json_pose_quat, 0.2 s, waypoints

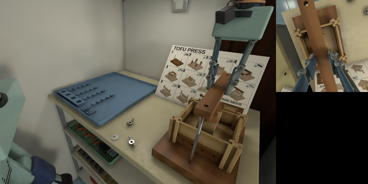R 604 -197 229, 0 0 -100, -36 93 0, 33. Base. Camera 232 -384 382, 45 77 -46, 87 -49 2
{"arm": {"position": [0.604, -0.197, 0.229], "rotation": [0.001, -0.181, 0.983, 0.002], "gripper": 0.033}, "base": [0.000, 0.000, 0.000]}

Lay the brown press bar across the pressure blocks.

{"arm": {"position": [0.604, -0.197, 0.227], "rotation": [0.002, -0.181, 0.983, -0.001], "gripper": 0.020}}
